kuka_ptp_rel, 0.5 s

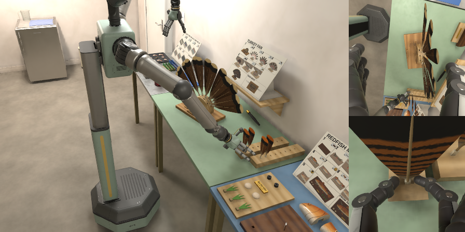R joints 67 51 -132 58 14 -7 -161, 674 -519 53, 75 -1 -67, 5 -100 7, 22, tips 0 -21 145, 23 103 129, 0 19 146, -23 101 131. L joints 151 30 -128 105 -76 48 -17, 479 199 563, 0 0 -100, 99 16 0, 126, tips 0 76 145, 23 -74 147, 0 -74 147, -23 -74 147. Torso joints 939. Base. Camera -143 -1616 1120, 28 79 -54, 95 -32 1

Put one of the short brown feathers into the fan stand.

R: PTP_REL {A1 -0.20, A2 -0.20, A3 0.07, A4 -0.50, A5 0.01, A6 0.26, A7 0.15}
R: GRIP(21.8)
L: PTP_REL {A1 -0.09, A2 -0.12, A3 -0.03, A4 -0.16, A5 0.02, A6 0.02, A7 -0.05}
